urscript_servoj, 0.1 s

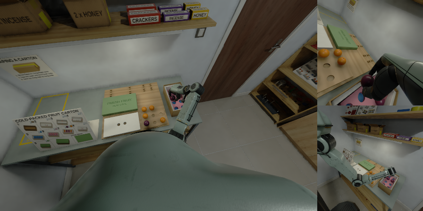R joints 40 24 90 43 -95 -60, 604 -241 177, 12 8 -99, 84 52 14, 26, tips 20 25 149, 20 85 150, 8 54 76, -13 52 67. Torso joints 703. Base. Head -12 57. Camera 99 -14 890, 53 -11 -84, -20 -98 0
servoj([0.6988, 0.4216, 1.5720, 0.7423, -1.6629, -1.0518])
rq_move(198)
set_thumb([0.020, 0.025, 0.149])
set_index([0.020, 0.085, 0.150])
set_middle([0.008, 0.054, 0.076])
set_ring([-0.013, 0.052, 0.067])
set_torso([0.703])
set_base([0.000, 0.000, 0.0000])
set_head([-0.2027, 0.9995])

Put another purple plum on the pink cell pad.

servoj([0.7131, 0.4846, 1.4231, 0.7400, -1.5998, -1.1276])
rq_move(232)
set_thumb([0.020, 0.034, 0.147])
set_index([0.021, 0.077, 0.149])
set_base([0.000, 0.000, 0.0004])
set_head([-0.2047, 0.9992])
